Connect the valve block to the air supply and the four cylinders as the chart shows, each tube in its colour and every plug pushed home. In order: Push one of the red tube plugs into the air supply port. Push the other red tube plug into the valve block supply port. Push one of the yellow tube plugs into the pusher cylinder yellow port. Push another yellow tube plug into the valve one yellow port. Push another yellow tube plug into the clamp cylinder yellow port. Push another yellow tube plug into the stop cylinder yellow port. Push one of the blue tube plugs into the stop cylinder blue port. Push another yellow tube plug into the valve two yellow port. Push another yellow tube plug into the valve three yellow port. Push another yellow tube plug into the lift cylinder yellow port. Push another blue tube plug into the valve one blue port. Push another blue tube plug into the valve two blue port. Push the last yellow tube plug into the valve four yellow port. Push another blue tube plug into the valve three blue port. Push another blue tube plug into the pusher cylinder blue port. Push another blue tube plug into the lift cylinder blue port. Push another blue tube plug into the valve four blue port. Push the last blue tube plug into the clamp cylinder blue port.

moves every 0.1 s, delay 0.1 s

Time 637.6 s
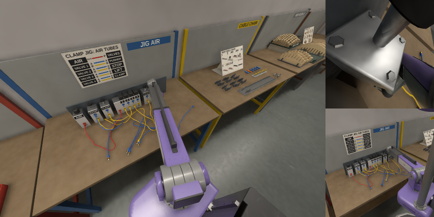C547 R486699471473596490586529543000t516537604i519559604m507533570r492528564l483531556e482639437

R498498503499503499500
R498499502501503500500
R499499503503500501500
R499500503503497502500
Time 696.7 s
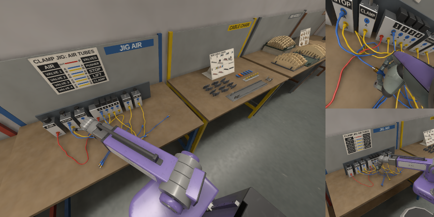C547 R387687360484595473495526596000t517536603i519559604m507532570r492529564l483531557e422630335

R514497527496529502500
R514496527496530502500
R514495527496530502500
R513494526496529502500t501514491
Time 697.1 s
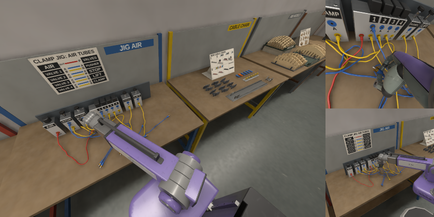C547 R392686370472593476531532589000t517536603i519559604m507532570r492529564l483531557e421629343

R513494527497529503500
R513495528497530503500
R508500533498529503500
R501505540499527502500
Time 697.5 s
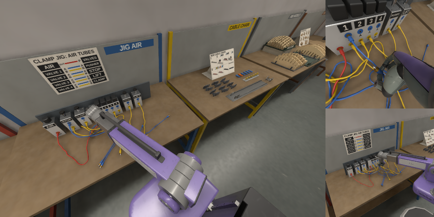C547 R395684381460591485561538570000t517536603i519559604m507532570r492529564l483531557e421627352

R494510544499523501500
R490511541500518501500
R491510533500513500500
R493507522501508500500
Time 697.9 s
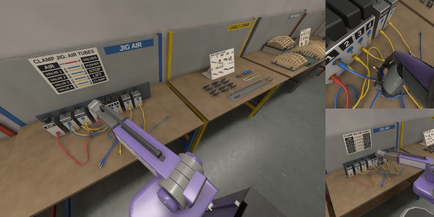C547 R393688396456590496577540550000t517537603i519559604m507532570r492529564l483531557e413631366

R497503513501504500500
R499500506
R501499502
R501499500500500500500
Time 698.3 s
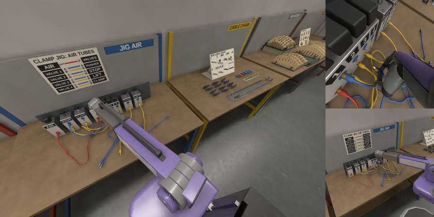C547 R391689401456590499580539545000t517537603i519559604m507532570r492529564l483531557e411632369

R502499500
hold
hold
hold
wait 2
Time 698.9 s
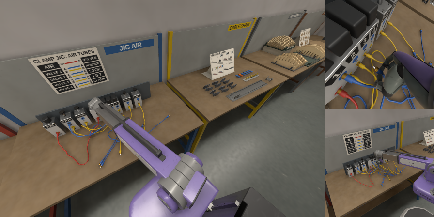C547 R391689401456590499580539545000t517537603i519559604m507532570r492529564l483531557e411632369

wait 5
R499498504497498498500
R496498507494496497500
R493497511491495495500
R492497513491495495500
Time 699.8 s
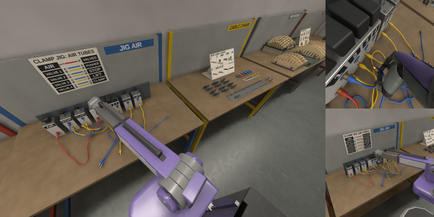C547 R390689403459591494580539546000t517537603i519559604m507532570r492529564l483531557e408631374

R492496514491495495500
R492497513491495495500
R493497511493496496500
R494498510496497498500
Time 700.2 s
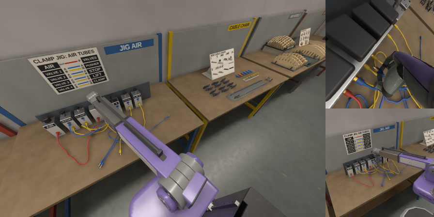C547 R387688407466592481580539546000t517537603i519559604m507532570r492529564l483531557e402629384

R497498507498498499500
R499498505
hold
hold
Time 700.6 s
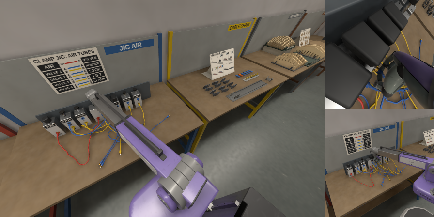C547 R385688409468592477579539547000t517536603i519559604m507532570r492529564l483531557e400629387

hold
hold
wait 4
R501499501
R501499503
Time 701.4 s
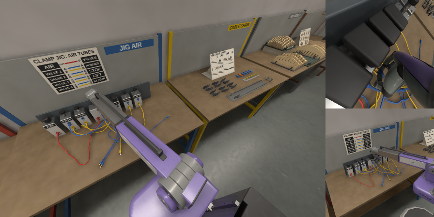C547 R385688409468592478579539547000t517537603i519559604m507532570r492529564l483531557e400629387

R500499504
R500499504
R499499503
R500498503
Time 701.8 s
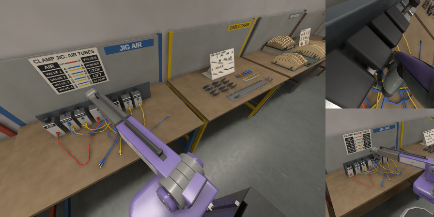C547 R385688411468592477579539546000t517537603i519559604m507532570r492529564l483531557e399629389

R500498503
hold
Ri504483487
R500498502
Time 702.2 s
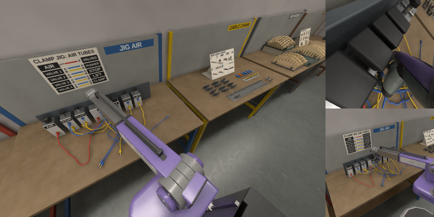C547 R384688411468592477579539546000t517537603i519559605m507532570r492529564l483531557e399629389

hold
hold
hold
hold
hold
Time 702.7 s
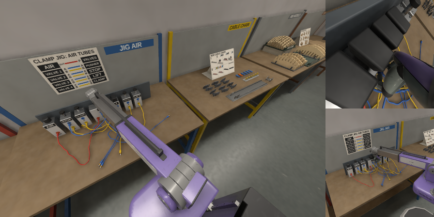C547 R384688411468592477579539546000t517537603i519559605m507532570r492529564l483531557e399629389

hold
R500499502
hold
R499498503499500500500
R499497503497499499500
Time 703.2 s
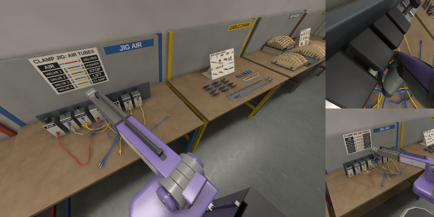C547 R384688411468592477579539546000t517537603i519559605m507532570r492529564l483531557e399629390

hold
R499498503498502499500
R499498503501502500500
R499499503502500501500
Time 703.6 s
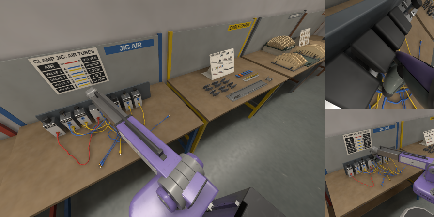C547 R384688412468592475581540544000t517537603i519559605m507532570r492529564l483531557e397629391

R500499503504497502500
R500500503504496502500
R500499503504497502500
R499499503503500502500
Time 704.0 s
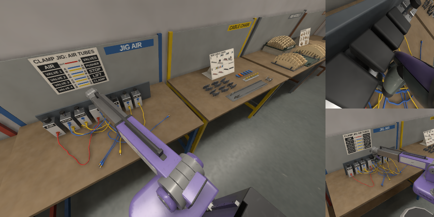C547 R384688412467592479579539548000t517537603i519559605m507532570r492529564l483531557e399630389

R499499503501502501500
R499498504498501499500
R499498504497499498500
Rt501513492i504482487
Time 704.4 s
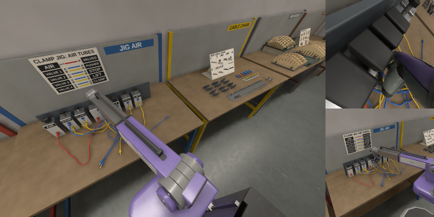C547 R384688412466592479579540546000t516537603i519559605m507532570r492529564l483531557e399629390

R499498503
hold
hold
hold
